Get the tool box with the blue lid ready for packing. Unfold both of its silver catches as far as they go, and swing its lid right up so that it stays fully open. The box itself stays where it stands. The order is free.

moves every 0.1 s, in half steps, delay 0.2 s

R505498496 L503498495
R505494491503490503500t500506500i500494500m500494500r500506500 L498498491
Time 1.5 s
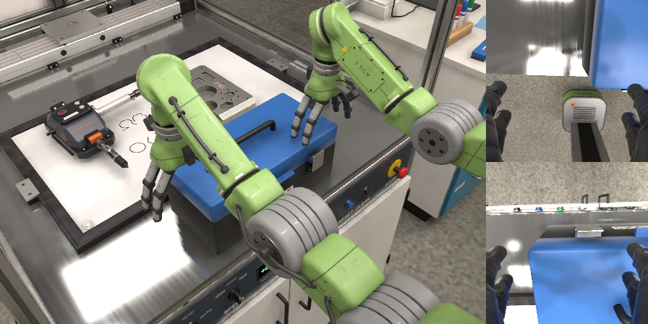C543 R539676465500600500425500434126t518426647i518574647m482574647r482426647e587638410 L464663401500600499576500565126t518574647i518426647m482426647r482574647e512627345

R507488484508476506500t500512500i500489500m500489500r500511500 L492498484
R509486477512468508500t500511500i500489500m500489500r500511500 L477498470
R511488475515464508500t500509499i500489499m500489499r500511499 L464496454
R511492473515464508500t500506500i500489500m500489500r500511500 L454496445
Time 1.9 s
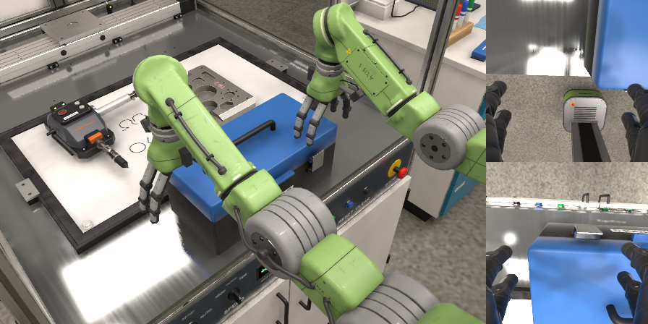C543 R539675464497600503432500427115t518435647i518565647m482565647r482435647e588640408 L462663400500600499576500565126t518574647i518426647m482426647r482574647e511627345

R511498473515464506500t500505500i500489500m500489500r500511500 L451496444
R512502474515464506500t500506500i500488500m500488500r500512500 L458498452
R511504475517464504500t500507500i500489500m500489500r500511500 L469500466
R512506477517464504500t500508500i500489500m500489500r500511500 L485500482
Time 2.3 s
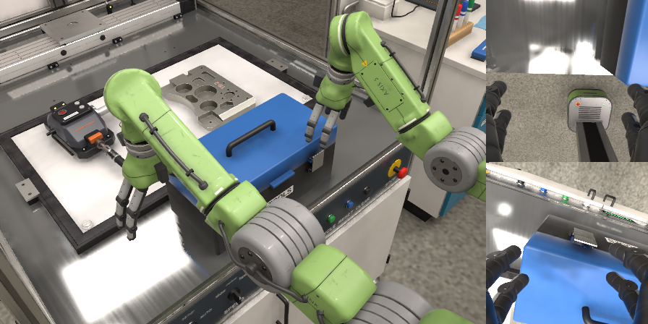C543 R541674459489599513453506412094t518443647i518553647m482553647r482447647e592648401 L452663389500600500576500565126t518574647i518426647m482426647r482574647e507626340

R511508478517464504500t500508500i500495500m500495500r500505500 L498498491
R511510478518466503500t500508500i500495500m500495500r500505500
R509510477520466502500t500509500i500496500m500496500r500504500
R509512477518466500500t500498500i500498500m500498500r500502500
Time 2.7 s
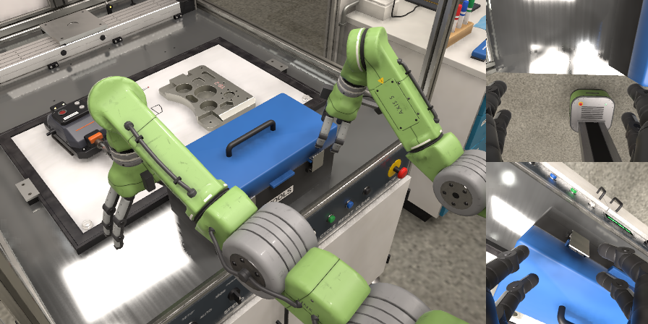C543 R542675455482596521476517404073t518453647i518542647m482542647r482458647e597657395 L449663386500600499576500565126t518574647i518426647m482426647r482574647e504625338

R511512478518466500500t500506499i500486498m500486498r500514498
R509514480521466501500t500503500i500499500m500499500r500501500
R507514481523466499500
R509514482523468499500t500502501
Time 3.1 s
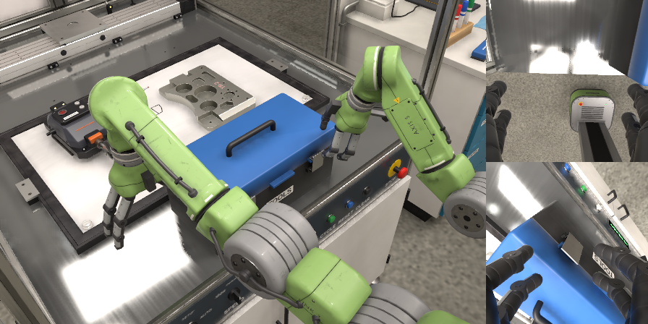C543 R544678451475592529500530405060t518458646i518534646m482534646r482466646e602665389 L449663386500600499576500565126t518574647i518426647m482426647r482574647e504626338

R509516482522468498500t500502500
R509518482523468496500t500501500e513520484 Le508460494
R507518484526468497500
R507518484526470497500
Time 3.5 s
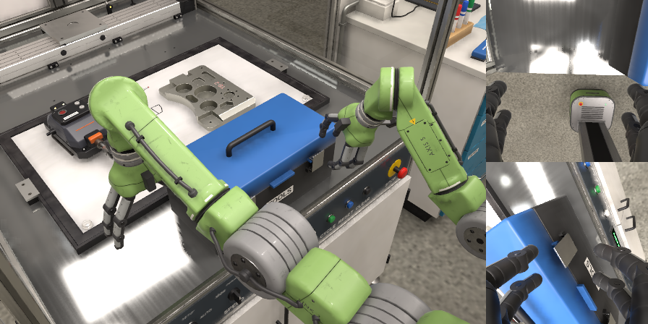C543 R545681448468587537522545413060t518462647i518538647m482538647r482462647e607673382 L449663386500600499576500565126t518574647i518426647m482426647r482574647e504626338

R507520484526470497500
R504518486527470495500
R504520486526472494500
R505514491520480496500
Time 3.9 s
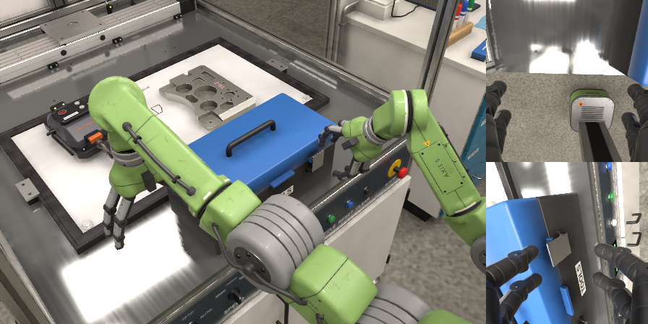C543 R546684445462581545541558430060t518462647i518538647m482538647r482462647e613679375 L449663386500600499576500565126t518574647i518426647m482426647r482574647e505621337

R503506495
R503500497503498500500
hold
hold
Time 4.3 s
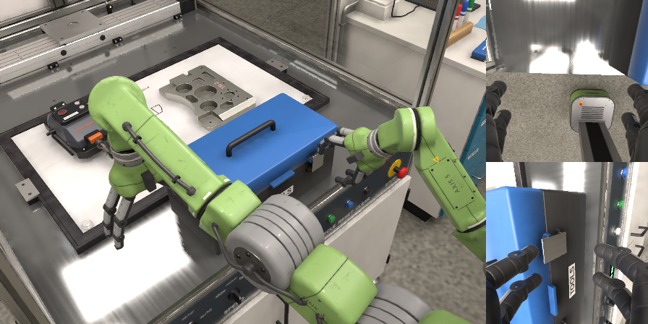C543 R546687443458576549550564442060t518462647i518538647m482538647r482462647e618683369 L449663386500600499576500565126t518574647i518426647m482426647r482574647e505621337

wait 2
R504498499 L505496496
L506496495
L505496496
hold
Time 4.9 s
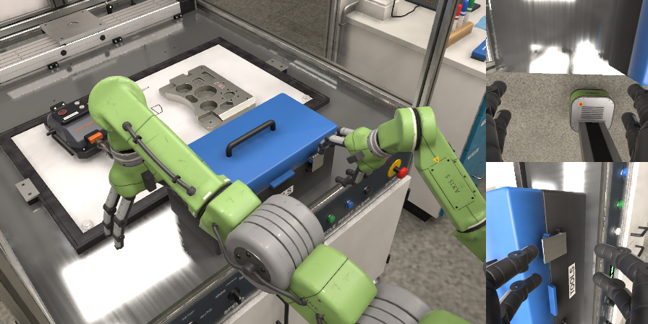C543 R546687443458577549550564442060t518462647i518538647m482538647r482462647e618683369 L449663386500600499576500565126t518574647i518426647m482426647r482574647e505621337

hold
R485516520500498500500
R472532539
R476534533
R489526515
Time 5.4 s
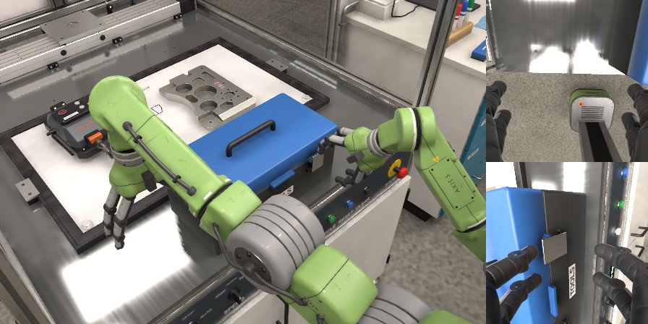C543 R545688445458577549550564442060t518462647i518538647m482538647r482462647e617683370 L449663386500600499576500565126t518574647i518426647m482426647r482574647e506620336

R498518501
R505516493
R514514483
R524516472r500502500
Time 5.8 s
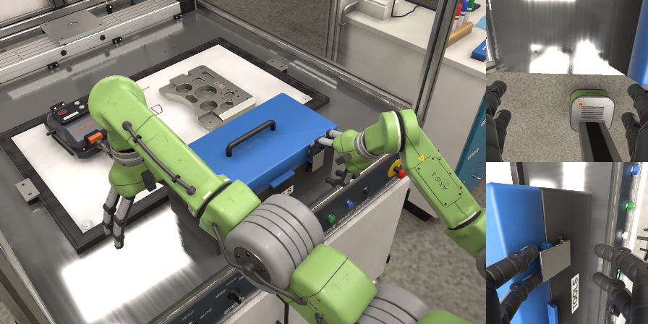C543 R541694450458577549551564442060t518462647i518538647m482538647r482461647e616683372 L449663386500600499576500565126t518574647i518426647m482426647r482574647e506620336

R528520469t500503499i500496499m500496499r500505499
R527526470t500507499i500490499m500490499r500510499
R524534475t500507499
R519538482
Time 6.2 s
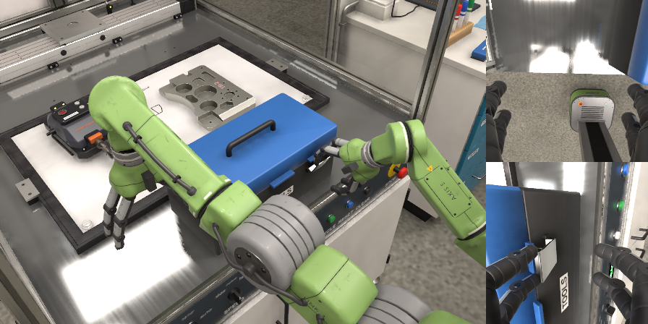C543 R545697445458577549551564443060t518462647i518538647m482538647r482462647e621686367 L449663386500600499576500565126t518574647i518426647m482426647r482574647e506620336

R509534490t500496501i500507501m500507501r500494501
R505528493t500494501
R503514497
Rr500496500
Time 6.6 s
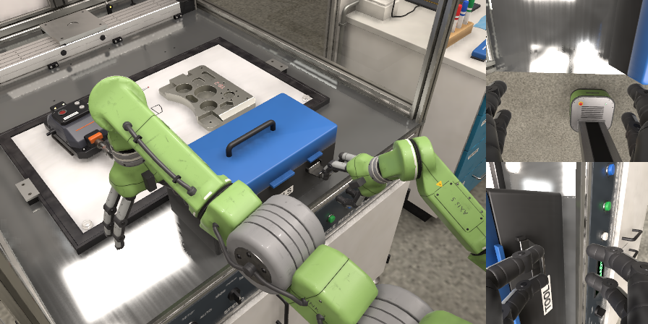C543 R549705441458577549551564443047t518467646i518530646m482530646r482469646e626688362 L449663386500600499576500565126t518574647i518426647m482426647r482574647e506620336

hold
Rr500498500
R500500500
R495482494
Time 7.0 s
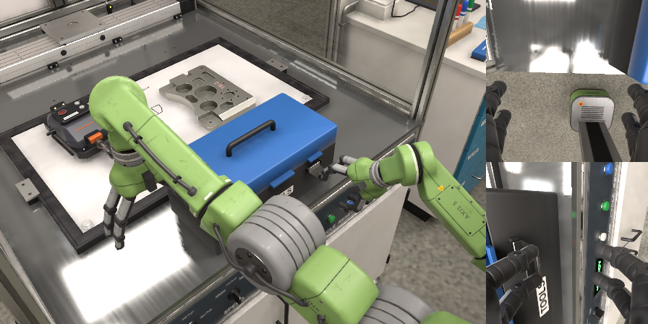C543 R549706441458576549550565443060t518462647i518538647m482537647r482462646e627689361 L449662386500600499576500565126t518574647i518426647m482426647r482574647e506620337

R486460483
R461444465
R434444446r500501500
R417452434
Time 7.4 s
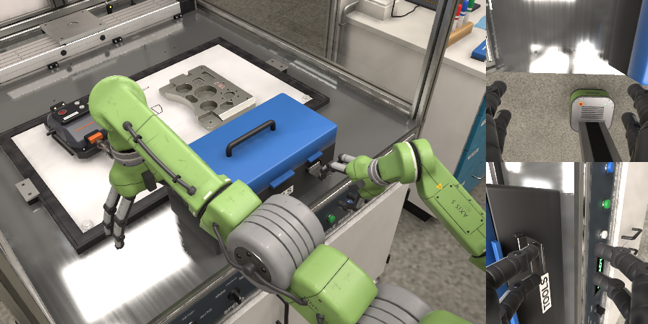C543 R547703440458576549551564443060t518462647i518538647m482538647r482461647e625688362 L449663386500600499576500565126t518574647i518426647m482426647r482574647e506620337

R410462432
R404470432
R401478434
R401484437
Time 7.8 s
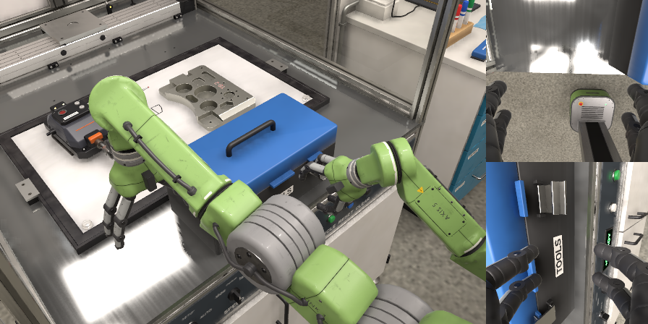C543 R532693428458576549551565443060t518462647i518538647m482538647r482461647e615684364 L449663386500600499576500565126t518574647i518426647m482426647r482574647e506620337

R406488440
R419492450
R436496460
R464498478
